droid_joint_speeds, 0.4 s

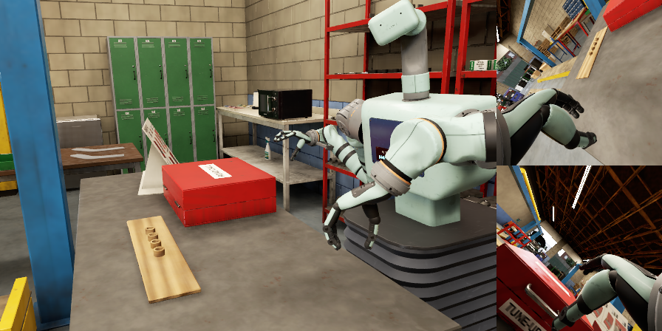R joints -26 7 87 125 142 -86 -27, 151 -523 174, 79 -1 -62, 62 0 79, 81, tips 13 -11 103, 18 90 104, 3 90 105. L joints 65 100 -55 131 102 -54 34, 428 263 166, 0 0 -100, -83 56 0, 38, tips 13 -14 105, 18 -65 105, 3 -65 105. Torso joints 230. Base. Camera 823 778 448, -36 -91 -22, -93 38 -3

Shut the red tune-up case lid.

done
